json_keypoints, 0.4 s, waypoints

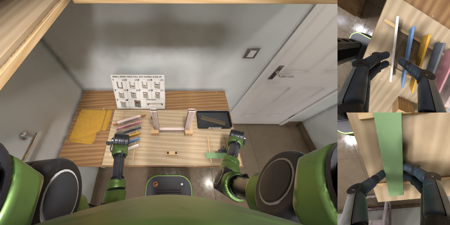R 315 -407 33, 2 0 -100, 100 -1 2, 34, tips 0 -25 144, 12 26 146, -12 26 146. L 358 315 118, -14 16 -98, 92 39 -7, 17, tips 0 17 145, 12 -17 146, -12 -17 147. Base. Head 0 60. Camera 98 -1 1042, 49 0 -87, 0 -100 0
{"right": {"points": [311.7, -406.7, 153.3, 287.6, -406.2, 32.6, 341.6, -406.9, 34.0], "thumb": [0.0, -25.1, 144.2], "index": [11.5, 26.0, 146.4], "middle": [-11.5, 26.0, 146.3]}, "left": {"points": [375.2, 295.7, 235.4, 375.2, 322.4, 116.9, 341.3, 308.1, 119.5], "thumb": [0.0, 17.2, 145.0], "index": [11.5, -16.8, 146.2], "middle": [-11.5, -16.7, 146.7]}, "base": [0.0, 0.0, 0.000], "head": [0.000, 1.052]}

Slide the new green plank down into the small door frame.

{"right": {"points": [312.1, -407.8, 177.9, 295.3, -407.3, 57.5, 334.7, -407.8, 58.5], "thumb": [0.0, -6.2, 137.4], "index": [11.5, 10.8, 141.8], "middle": [-11.5, 9.4, 141.9]}, "left": {"points": [375.0, 296.7, 235.1, 375.0, 323.3, 116.6, 341.2, 309.0, 119.2], "thumb": [0.0, 17.2, 145.1], "index": [11.5, -16.1, 146.1], "middle": [-11.5, -16.6, 146.7]}, "base": [0.1, 0.4, 0.000], "head": [0.015, 1.051]}
